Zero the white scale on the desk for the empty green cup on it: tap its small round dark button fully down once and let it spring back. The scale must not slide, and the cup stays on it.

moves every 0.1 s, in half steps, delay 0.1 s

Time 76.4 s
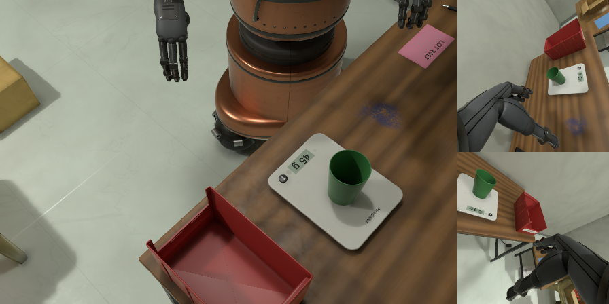C558 R471663404500600500501500400080t513490603i518589604m503590605r489590602e470562483 L565642410500600500499500600080t513510603i518411604m503411605r489410602e591554495

hold
Rt506503501i500503499m500501500
Rt531522501i501508497m500508499r500503499
Rt548548489i503521488m500519496r499511496
Rt542569472i504526481m500530487r497523487
Rt509574460i504522481m500528483r496526483
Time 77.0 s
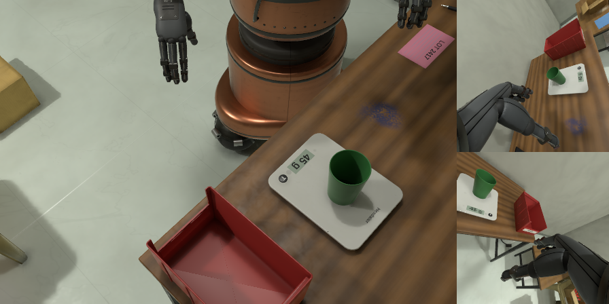C558 R471663404500600500501500400070t553520600i520603597m503604603r489597600e470562483 L565642410500600500499500600080t513510603i518411604m503411605r489410602e591554495

Rt489553469i502512488m500515490
Rt483528482i501504496m501508493
Rt490510494i501502498m501502498r500503497
Rt494498505i501495505m500477514r500491508
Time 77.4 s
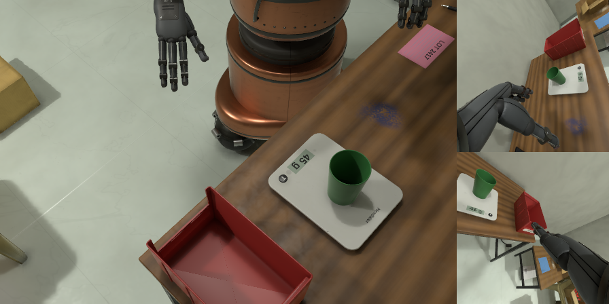C558 R471663404500600500501500400026t554583564i522617586m503625589r485619585e470562483 L565642410500600500499500600080t513510603i518411604m503411605r489410602e591554495

Rt492491512i502485512m500430512r503450518
Rt486485514i502479514m501412477r505417495
Rt481486510i502486509m501436453r506427459
Rt485491504i500490505r502463449
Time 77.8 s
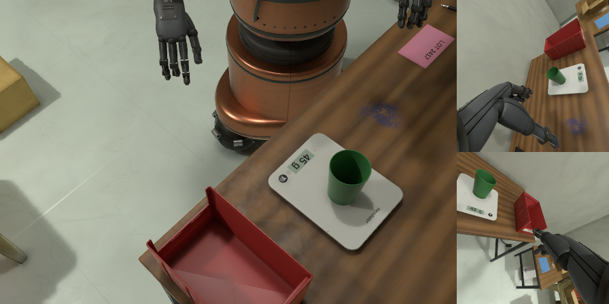C558 R471663404500600500501500400000t542577575i524604597m504557599r490569601e470562483 L565642410500600500499500600080t513510603i518411604m503411605r489410602e591554495

Rt492494501i499494503
Rt498498499m500500494
Rt500497501m500501495r500500497
R512506494t500498501i500499500
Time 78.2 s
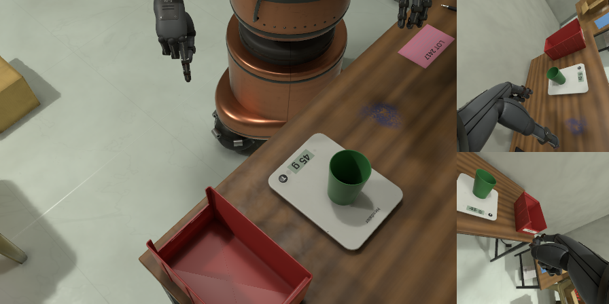C558 R471663404500600500501500400000t528567578i524593602m505533558r492532551e470562483 L565642410500600500499500600080t513510603i518411604m503411605r489410602e591554495

R530514484t500498501r500500499
R552528469498498500500
R571540457496498500500
R581548453496498500500
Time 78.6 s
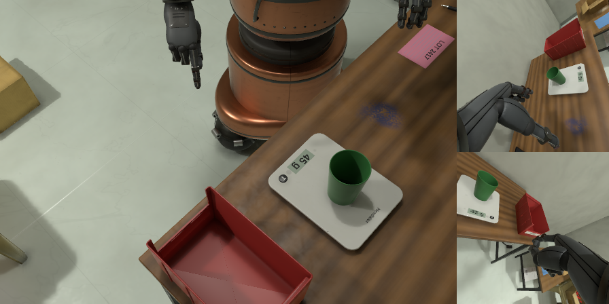C558 R477666400500600499501499400000t528565579i524592602m505534554r492532549e474565478 L565642410500600500499500600080t513510603i518411604m503411605r489410602e591554495

R581550453496500500500
R577556453496500500500
R575560453496498500500
R569564457496498500500
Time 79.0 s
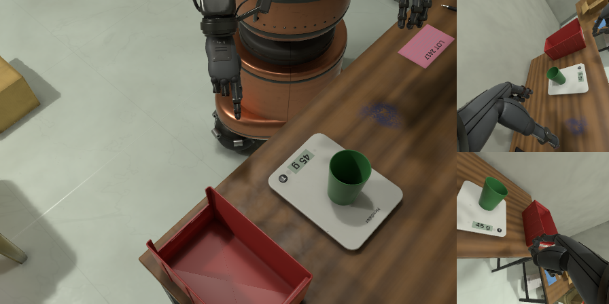C558 R495677390500600497502497400000t528565579i524592602m505534554r492532549e489575467 L565642410500600500499500600080t513510603i518411604m503411605r489410602e591554495

R565570459496498500500
R558570465496498500500
R546564473496498500500
R532552482
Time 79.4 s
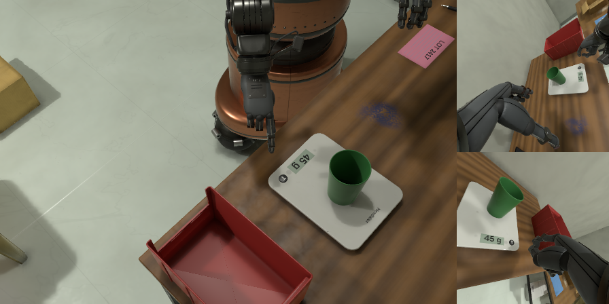C558 R509692381500600495504495400000t528565579i524592602m505534554r492532549e502590459 L565642410500600500499500600080t513510603i518411604m503411605r489410602e591554495

R520540490
R512524496498500500500
hold
R500500500
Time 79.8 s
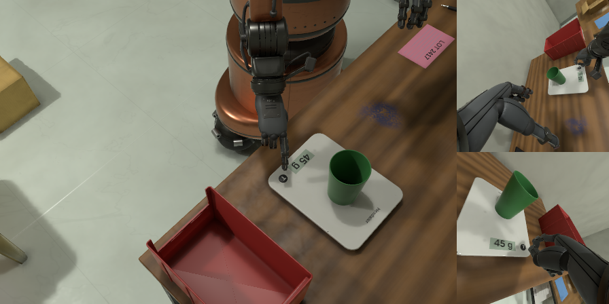C558 R514701378500600494504494400000t528565579i524592602m505534554r492532549e506599456 L565642410500600500499500600080t513510603i518411604m503411605r489410602e591554495

hold
hold
hold
R498514502
R498528502
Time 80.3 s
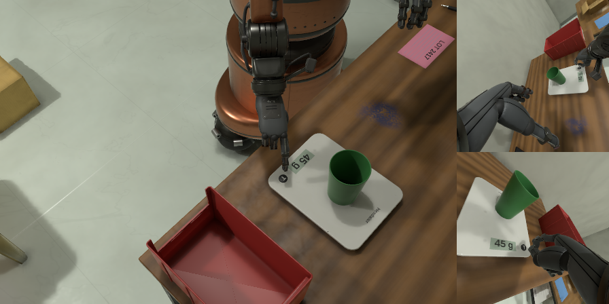C558 R514702378500600493504493400000t528565579i524592602m505534554r492532549e506600456 L565642410500600500499500600080t513510603i518411604m503411605r489410602e591554495

R498532502
R500528502
R500524502 L500498502
R500522502
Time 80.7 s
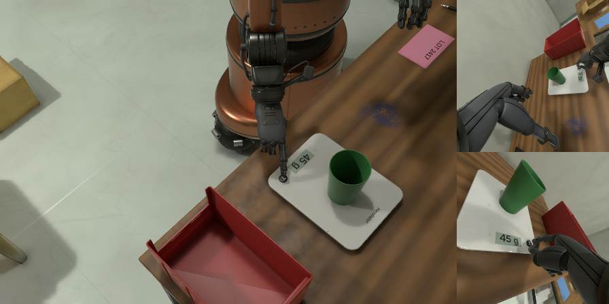C558 R514708378500600493504493400000t528565579i524592602m505534554r492532549e506604454 L565642410500600500499500600080t513510603i518411604m503411605r489410602e591554495

R500516502
R500512504
R500508504
hold
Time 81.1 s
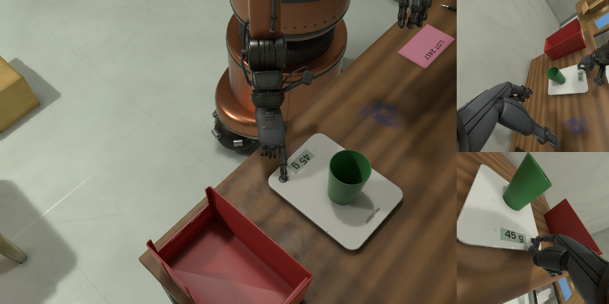C558 R514711378500600493504493400000t528565579i524593601m505534554r492532549e506607454 L565642410500600500499500600080t513510603i518411604m503411605r489410602e591554495

hold
R500482502i500498501
R500458504i500497501
R500432510
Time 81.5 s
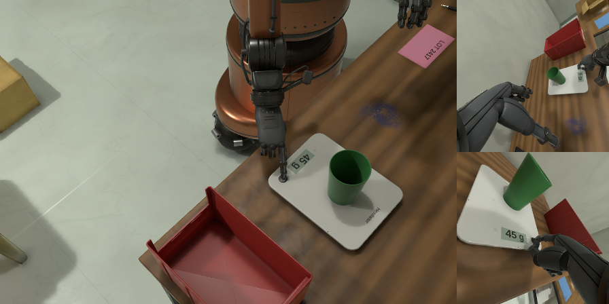C558 R514710379500600493504493400000t528565579i524594601m505534554r492532549e506606454 L565642410500600500499500600080t513510603i518411604m503411605r489410602e591554495

R498416518i501500500
R498414530i500501500
R497422540
R495436548500500500500
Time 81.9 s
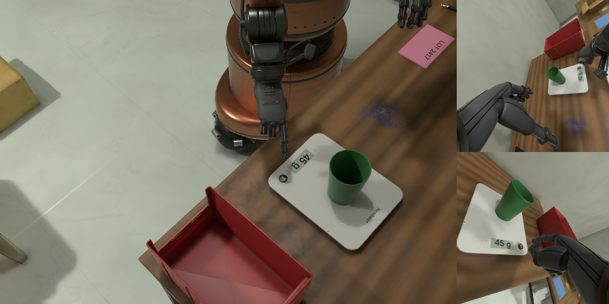C558 R514694383500600493504493400000t528565579i524592602m505534554r492532549e506591459 L565642410500600500499500600080t513510603i518411604m503411605r489410602e591554495

R495450548
R497464538
R500478528
R502490516
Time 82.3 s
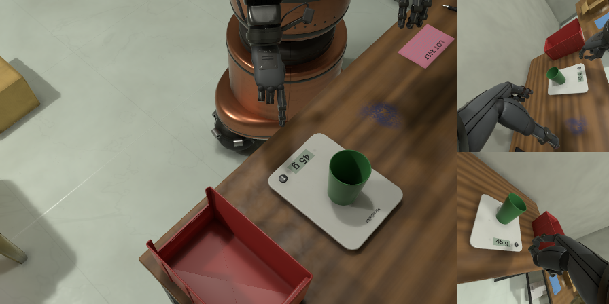C558 R513683392500600493504493400000t528565579i524592602m505534554r492532549e505578467 L565642410500600500499500600080t513510603i518411604m503411605r489410602e591554495

hold
hold
hold
hold
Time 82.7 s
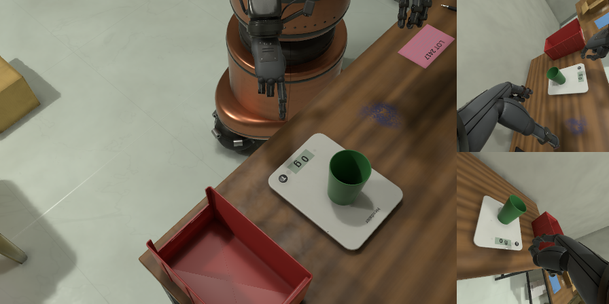C558 R513681394500600493504493400000t528565579i524592602m505534554r492532549e505576468 L565642410500600500499500600080t513510603i518411604m503411605r489410602e591554495

hold
hold
hold
hold
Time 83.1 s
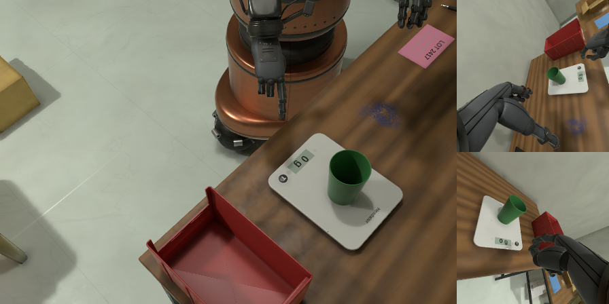C558 R513681394500600493504493400000t528565579i524592602m505534554r492532549e505576468 L565642410500600500499500600080t513510603i518411604m503411605r489410602e591554495

hold
hold
hold
hold
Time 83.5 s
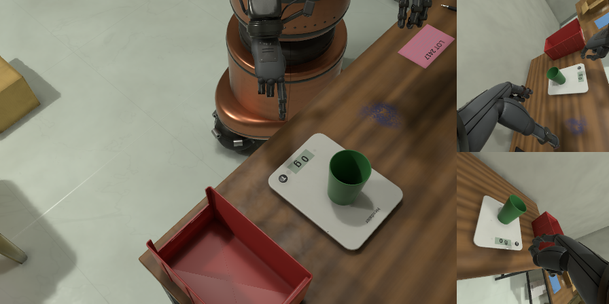C558 R513681394500600493504493400000t528565579i524592602m505534554r492532549e505576468 L565642410500600500499500600080t513510603i518411604m503411605r489410602e591554495

done
